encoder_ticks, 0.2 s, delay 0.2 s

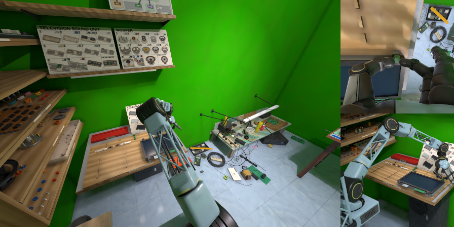R joints -11 58 -41 77 35 57 56, 845 -193 66, 0 -9 -100, -1 -100 9, 10, tips 0 -18 158, 30 96 176, 0 15 160, -30 107 171. Torso joints 507. Base. Camera 22 167 839, 77 -34 -54, -40 -91 0
1918,2705,1578,2929,2449,2693,2687,10,0,-18,158,30,96,176,0,15,160,-30,107,171,507,0,0,2048

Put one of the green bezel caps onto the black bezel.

1918,2705,1578,2929,2449,2693,2687,14,0,-21,158,30,95,176,0,17,160,-30,107,172,506,0,0,2048
